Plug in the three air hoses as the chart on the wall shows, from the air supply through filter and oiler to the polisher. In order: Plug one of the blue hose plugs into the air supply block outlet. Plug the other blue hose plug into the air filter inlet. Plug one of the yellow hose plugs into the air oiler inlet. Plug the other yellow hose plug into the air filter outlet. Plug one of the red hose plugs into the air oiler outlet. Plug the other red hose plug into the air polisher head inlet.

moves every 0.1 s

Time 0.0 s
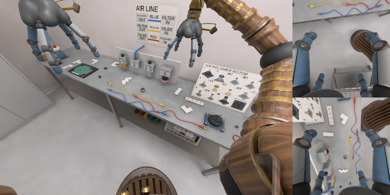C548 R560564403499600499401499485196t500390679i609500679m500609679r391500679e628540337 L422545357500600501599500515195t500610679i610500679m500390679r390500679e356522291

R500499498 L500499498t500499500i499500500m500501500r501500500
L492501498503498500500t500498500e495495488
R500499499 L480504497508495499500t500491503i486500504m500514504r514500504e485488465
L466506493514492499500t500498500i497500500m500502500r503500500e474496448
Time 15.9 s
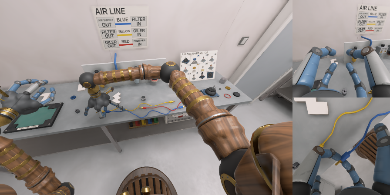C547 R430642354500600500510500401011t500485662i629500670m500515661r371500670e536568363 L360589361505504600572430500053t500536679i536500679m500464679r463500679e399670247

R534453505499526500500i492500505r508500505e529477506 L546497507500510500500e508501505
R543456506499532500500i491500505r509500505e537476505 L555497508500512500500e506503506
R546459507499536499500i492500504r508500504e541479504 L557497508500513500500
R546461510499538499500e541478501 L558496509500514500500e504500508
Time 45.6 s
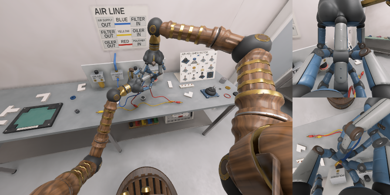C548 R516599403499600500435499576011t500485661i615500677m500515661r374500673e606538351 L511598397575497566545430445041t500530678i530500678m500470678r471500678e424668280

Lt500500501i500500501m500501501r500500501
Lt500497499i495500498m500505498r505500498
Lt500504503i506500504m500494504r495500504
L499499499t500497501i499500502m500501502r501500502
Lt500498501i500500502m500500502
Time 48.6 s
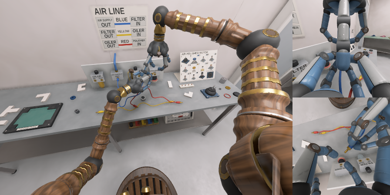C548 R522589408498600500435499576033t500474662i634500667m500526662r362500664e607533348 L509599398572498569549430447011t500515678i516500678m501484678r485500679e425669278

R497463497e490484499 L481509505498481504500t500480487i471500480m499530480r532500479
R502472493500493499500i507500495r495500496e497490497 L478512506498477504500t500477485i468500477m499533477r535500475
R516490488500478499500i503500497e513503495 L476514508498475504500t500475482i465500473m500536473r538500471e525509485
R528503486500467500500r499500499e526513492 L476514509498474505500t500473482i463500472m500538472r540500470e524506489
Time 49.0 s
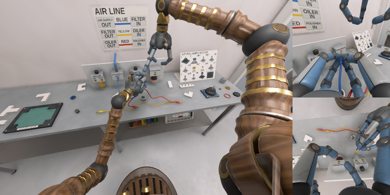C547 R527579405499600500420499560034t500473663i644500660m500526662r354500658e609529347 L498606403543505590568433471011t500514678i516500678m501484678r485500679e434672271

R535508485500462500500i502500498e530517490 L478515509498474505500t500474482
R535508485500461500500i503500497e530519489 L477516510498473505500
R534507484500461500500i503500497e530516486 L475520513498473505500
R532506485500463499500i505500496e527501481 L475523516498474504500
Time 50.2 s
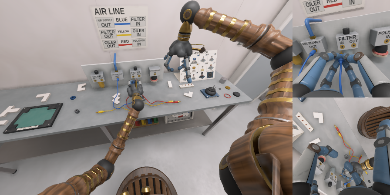C548 R551585395499600499406499467034t500473663i640500663m500526662r354500658e633538333 L477632422481511598578441522011t500514678i516500678m501484678r485500679e442672273

Ri503500497 L500499499
Ri507500494
hold
Ri507500494 L499498503
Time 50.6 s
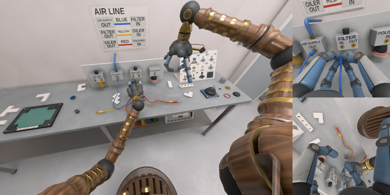C548 R551585395499600499406499467034t500473663i644500659m500526662r354500658e633538333 L477632422481511598578441522011t500514678i516500678m501483678r485500679e442672273

L499498511499499500500
L499498515
L500498515499499500500
L499498512499499499500
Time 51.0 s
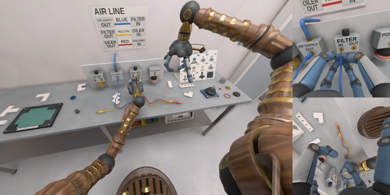C548 R551585395499600499406499467034t500473663i646500658m500526662r354500658e633538333 L477632429479513597578442524011t500514678i516500678m501483678r485500679e442669279

L498498509
L498499505
hold
L499498499
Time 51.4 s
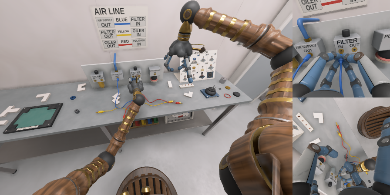C548 R551585395499600499406499467034t500473663i646500658m500526662r354500658e633538333 L477632431479513597577441524011t500514678i516500678m501483678r485500679e442668282

hold
hold
L499499499
L499500500
L498500501
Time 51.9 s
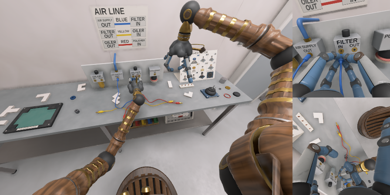C548 R551585395499600499406499467034t500473663i646500658m500526662r354500658e633538333 L477632431479513597577441524011t500514678i516500678m501483678r485500679e442668282

L498499502
L498499502
L499499503
L499499503
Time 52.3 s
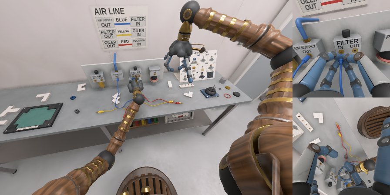C548 R551585395499600499406499467034t500473663i646500658m500526662r354500658e633538333 L476632433479513597577441524011t500514678i516500678m501483678r485500679e442667284

L499499503
hold
L498499500t500480487i471500480m499530480r532500478
Lt500477485i468500477m499533477r535500475
Lt500475483i465500474m499537473r538500471
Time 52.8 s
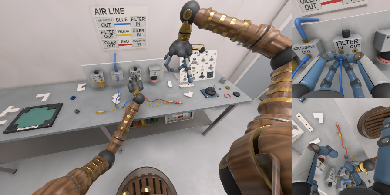C547 R551585395499600499406499467034t500473663i646500658m500526662r354500658e633538333 L476632434479513597577441524011t500514678i516500678m501484678r485500679e442667284

L499499500t500474482i463500472m499538471r540500469
L499499501
L498499502
L498499503
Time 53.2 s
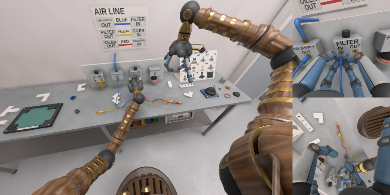C547 R551585395499600499406499467034t500473663i646500658m500526662r354500658e632538333 L476632434479513597577441524011t500514678i516500678m501484678r485500679e442667285

hold
hold
hold
hold
L498499502
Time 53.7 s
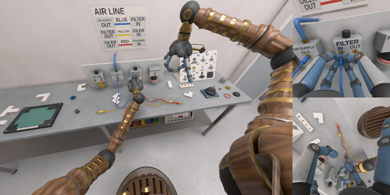C547 R551585395499600499406499467034t500473663i646500658m500526662r354500658e632538333 L476632435479513597577441524011t500514678i516500678m501484678r485500679e442667285

L497499505
L497499508
L497499510
L496499512
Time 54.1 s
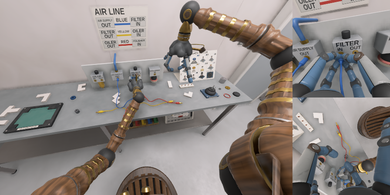C547 R551585395499600500406499467034t500473663i646500658m500526662r354500658e632538333 L476632438479513597577441524011t500514678i515500678m500484678r485500679e442666287

L495500513
L495500510
L495500510500500500500
hold
hold
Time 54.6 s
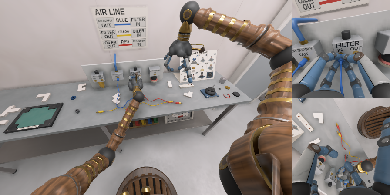C547 R551585396499600500406499467034t500473663i646500658m500526662r354500658e632538334 L476632439479513597577441525010t500514678i515499678m500484678r485500679e442665289

L496500506
L497500501
L498500498
L499500496
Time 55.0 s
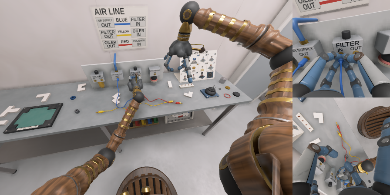C547 R551585395499600499406499467034t500473663i646500658m500526662r354500658e632538333 L476632438479513597577441524011t500514678i515500678m501484678r485500679e442666287

L499499496
hold
hold
hold
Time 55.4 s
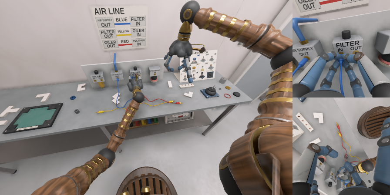C548 R551585395499600499406499467034t500473663i646500658m500526662r354500658e633538332 L476632437479513597577441524011t500514678i515500678m501484678r485500679e442666286

L499499498t500480487i471500480m500530480r531500478
L498499499t500493496i490500494m500511494r511500494
L499499498t500501500i501500500m500499500r499500500
L499498497t500501500i501500500m500499500r499500500
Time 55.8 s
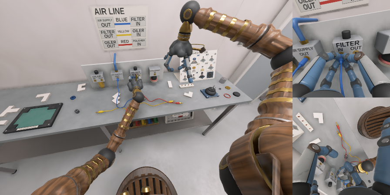C548 R551585395499600499406499467034t500473663i646500658m500526662r354500658e633538333 L476632437479513597577441524015t500516679i517500679m501482679r483500680e442666286

L500497497t500501500i501500500m500499500r499500500
L500495496t500502499i502500499m500499499r499500499
L501491495t500506499i506500499m500495499r494500498
L502487494t500511500i512500500m500488499r488500498
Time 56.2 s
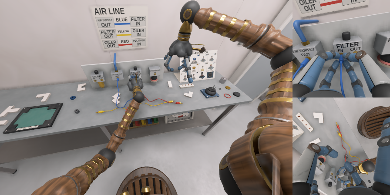C548 R551585395499600499406499467034t500473663i646500658m500526662r354500658e633538332 L476629436479513597577441524024t500520678i520500677m500477679r477500679e443666286

L503483490t500516501i516500501m500482499r482500497
L504481484t500514501i514500502m500481499r482500499
L506482476i509500501m500492501r491500501
R497499498 L505483469m500499501r498500501
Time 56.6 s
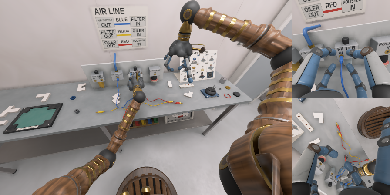C548 R551585395499600499406499467034t500473663i646500658m500526662r354500658e633538333 L479622427480513597577441524056t500536679i536500679m500460678r461500678e444666285

R487501497500497500500 L492481464501501499500r502500501
R474504495500493500500 L476478460501502498500e491511476
R459508492500489499500 L466476458502503498500e489512473
R448510490500486499500 L464474457502503498500e491511471
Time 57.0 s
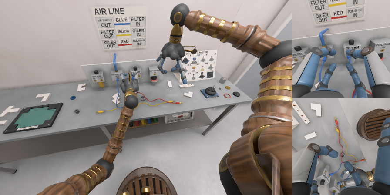C547 R537588393500600499410499455034t500473663i646500658m500526662r354500658e626539338 L469612410484512598577439520054t500536679i536500679m500463679r463500679e441671275

R443512489500485500500 L462475458502503497500e494510472
R442512489501485500500 L460476459502503497500e494508474
R442513489501484500500 L458478461502503498500
R442512489500484501500e457509524 L455478466502502498500
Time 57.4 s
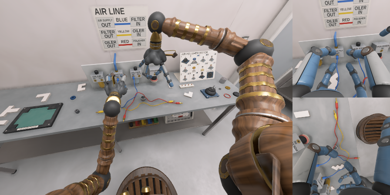C547 R512594389501600499424500435034t500473663i646500658m500526662r354500658e610541350 L452602393490510599575436515054t500536679i536500679m500463679r463500679e439675262

R442512489500484501500e456507521 L449480482502502498500
R442511489500484501500e454506519 L443483497502502499500
R441512490500485501500e450508518 L439487501502502499500
R442512490501485500500e450508515 L439490496501502498500
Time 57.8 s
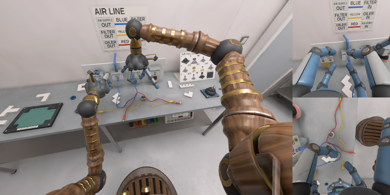C548 R486599385501600498442499419034t500473663i646500658m500526662r354500658e590544358 L427596391493508599574434511054t500536679i536500679m500463679r463500679e433675261

R443512488501484500500e450508512 L440491489501502498500
R443511488501484501500e447510510 L441492483
R443511489501485501500e447510507 L443494478501501499500
R442512490500485501500e446510504 L446496474501501499500
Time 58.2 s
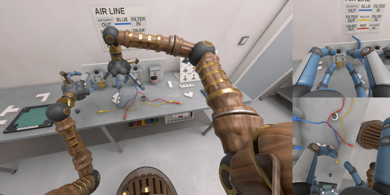C547 R461604380501600499463499407034t500473663i646500658m500526662r354500658e566547363 L402593384495507600573432508054t500536679i536500679m500463679r463500679e425675261

R442512490501484501500e445510501 L449497470
R444512490501484501500e445511498 L452497467501501499500
R445513489501485501500e447509494 L455497463
R445514489501485501500e446510491 L456496461500501500500
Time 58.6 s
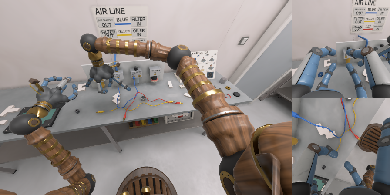C547 R436611376502600499487499401034t500473663i646500658m500526662r354500658e542550362 L381592369497506600572431506054t500536679i536500679m500463679r463500679e420675256

R446517490501485501500e446512488 L452496468500501500500
R447522490501486502500e448514486 L446495478501501499500
R452531491501487502500e454519486 L444496484
R458537491501488501500e457523484 L447496486500501499500e471487505
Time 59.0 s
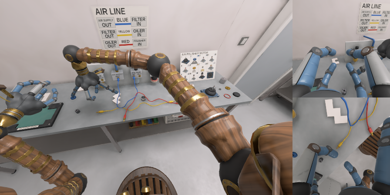C547 R415621372502600499506499400034t500473663i646500658m500526662r354500658e519557357 L360591361498505600572431505054t500536679i536500679m500463679r463500679e410672256

R467544491501491501500e464526485 L456496487
R476547492501494501500e475527488 L464497489500501500500e483498505
R487542495501497502500e486524493 L474496492501500500500e485492503
R495537496e494520496 L483496495
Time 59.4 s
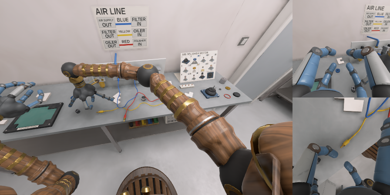C547 R403640369502600499517499401034t500473663i646500658m500526662r354500658e507567351 L343590356500504600571430503054t500536679i536500679m500463679r463500679e401668258

R500528498e498516498 L492498497
R501518499e497513498 L499498498500500500500
R501508499
R501502499 L501499499
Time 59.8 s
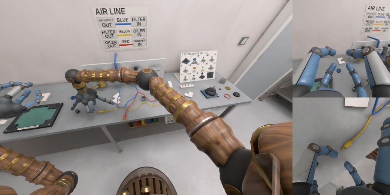C547 R402650368501600499516499401034t500473663i646500658m500526662r354500658e506572351 L341590356500504600571430503054t500536679i536500679m500463679r463500679e399668258

hold
hold
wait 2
R502499499 L503498499
R504499499 L504498499
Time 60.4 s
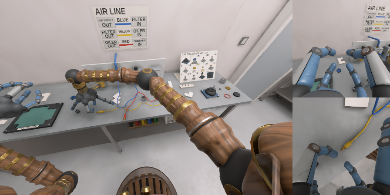C547 R403650369501600500516499401034t500473663i646500658m500526662r354500658e507572351 L341590356500504600571430503054t500536679i536500679m500463679r463500679e399668258

L503499500
hold
hold
hold
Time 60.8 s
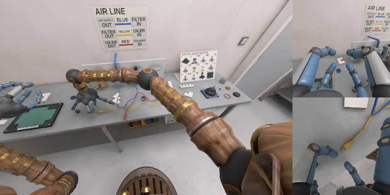C547 R403650369501600500516499401034t500473663i646500658m500526662r354500658e507572351 L341590356500504600571430503054t500536679i536500679m500463679r463500679e399668258

R505508499500502500500
R510517500500503500500
R512524500500504500500
R512526500500504500500
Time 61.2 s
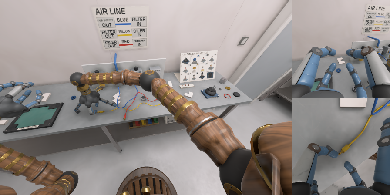C547 R406656369501600499512499401034t500473663i646500658m500526662r354500658e510576353 L341590356500504600571430503054t500536679i536500679m500463679r463500679e399668258

R509524500500503500500e502513500
R504519499t500503500m500498501e499509498
R502511499t500505500m500496501e499505498
R501504499t500505500m500495500
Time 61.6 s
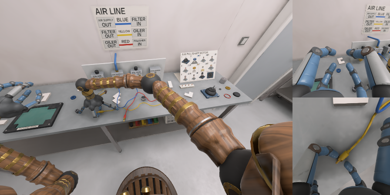C547 R408665369501600499509499400032t500475663i646500658m500526663r354500658e511580353 L341590356500504600571430503054t500536679i536500679m500463679r463500679e399668258

R501501499t500505500m500494500
R502501499t500505500m500494500
R502502499t500505500m500495500
Rt500505500m500494500
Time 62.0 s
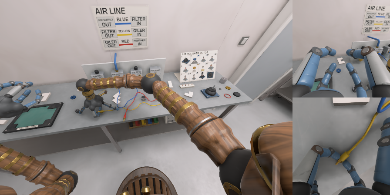C547 R408666369501600499509499400017t500482663i646500658m500518663r354500658e511580353 L341589356500504600571430503054t500536679i536500679m500463679r463500679e399668259

R501499499t500505500m500494500
R501497499t500503497i499500500m500495496
R501497499t500509492i496500503m500485487r505500505
R501495499t500515486i493500506m500476478r507500506
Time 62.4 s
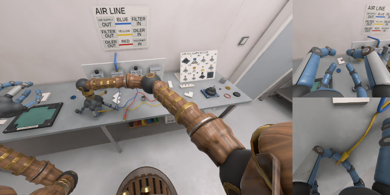C547 R408665369501600499509499400012t500484663i644500659m500516663r355500658e511580353 L341589356500504600571430503054t500536679i536500679m500463679r463500679e399668259

R501485499t500516486i492500506m500475478r508500506
R502473499t500516487i492500506m500476480r508500506
R502460499i492500506r508500506
R503452499500502500500i492500505r508500505e502474502
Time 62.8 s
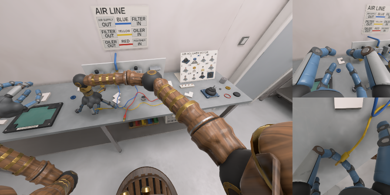C547 R408657369501600499509499400011t500485662i636500665m500515661r364500665e513575354 L341589356500504600571430503054t500536679i536500679m500463679r463500679e399668258

R506448500500508500500i492500505r508500505e504470503
R511447500500514500500i492500505r508500505 L503498499e501499500
R518446502500525500500i492500505r508500505 L512498499500503500500
R525446505499535500500i491500505r509500505 L524497500500506500500
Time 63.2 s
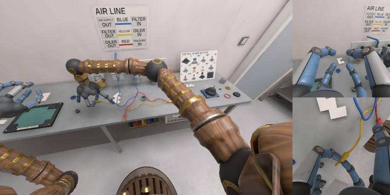C547 R411635369500600500493500400010t500485662i627500671m500515661r373500672e518562357 L342589356500504600571430503054t500536679i536500679m500463679r463500679e400668258

R528450505499541500500i492500504 L536497501500510500500
R528454507499543499500e519475504 L546496501500513500500
R526461509499543499500i495500502r504500501e516478503 L551497500500514500500
R524468511499543499500e515482502 L555497500500515500500
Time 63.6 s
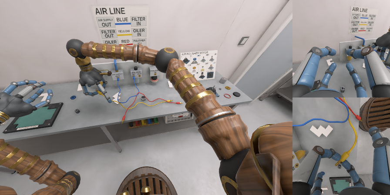C547 R423614373500600500436500423010t500485662i618500676m500515661r381500676e529551359 L359588356516504599571430492054t500536679i536500679m500463679r463500679e402669258

R522475513499544500500e513486502 L556497501500516500500
R521480514499544500500e512490502 L556497501500516500500
R519486516499543500500e511490501 L555497502500516500500
R518489517500542500500 L555497502500516500500
